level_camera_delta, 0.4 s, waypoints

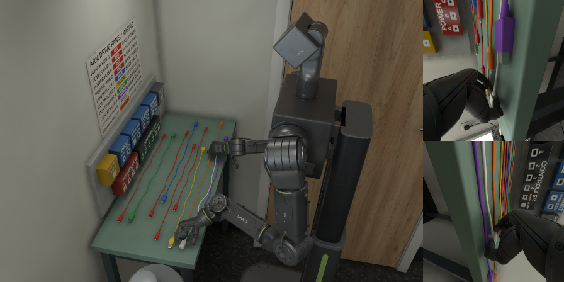R 23 1121 1404, 7 68 73, -100 0 9, 7, tips 14 25 90, 15 52 91, 5 36 58, -9 34 51, -18 33 46. L -105 1122 881, -31 68 -66, 91 0 -42, 8, tips 14 -24 90, 16 -52 92, 5 -38 52, -9 -36 47, -18 -35 42. Base. Camera 1975, 0 60 80, 100 0 0

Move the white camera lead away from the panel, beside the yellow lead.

R500499500500500500507t500496500i499506500m500500505r500499505l500500503 L500500500500500500506t500503500i500494500m500501502r500501501l500501501 B500500500
